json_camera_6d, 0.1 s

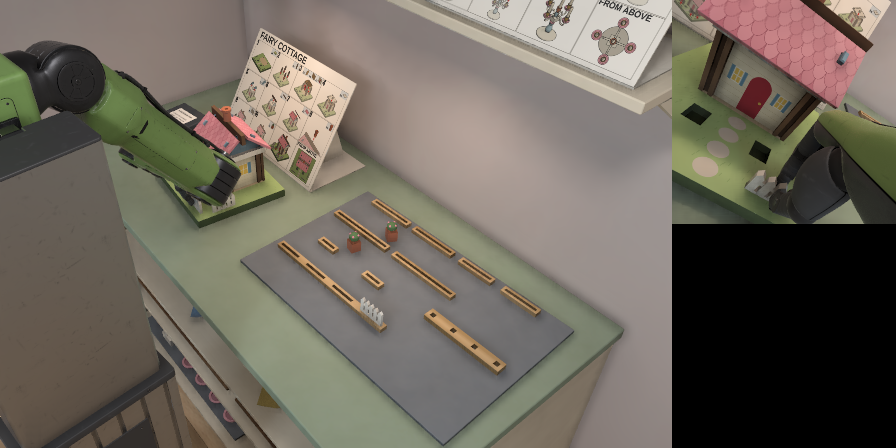R -344 -61 1613, 2 75 66, 86 -34 37, 0, tips 15 36 124, 16 57 126, 6 45 62, -10 43 56. Base. Camera 1859, 1 -77 -64
{"arm": {"position": [-0.344, -0.061, 1.613], "rotation": [-0.504, -0.564, 0.655, 0.864, -0.342, 0.370], "gripper": 0.000, "thumb": [0.015, 0.036, 0.124], "index": [0.016, 0.057, 0.126], "middle": [0.006, 0.045, 0.062], "ring": [-0.010, 0.043, 0.056]}, "base": [0.000, 0.000, 0.000]}

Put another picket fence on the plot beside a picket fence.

{"arm": {"position": [-0.344, -0.062, 1.613], "rotation": [-0.504, -0.564, 0.654, 0.864, -0.345, 0.368], "gripper": 0.008, "thumb": [0.015, 0.030, 0.124], "index": [0.015, 0.064, 0.126], "middle": [0.006, 0.044, 0.067], "ring": [-0.010, 0.041, 0.060]}, "base": [0.000, 0.000, 0.000]}
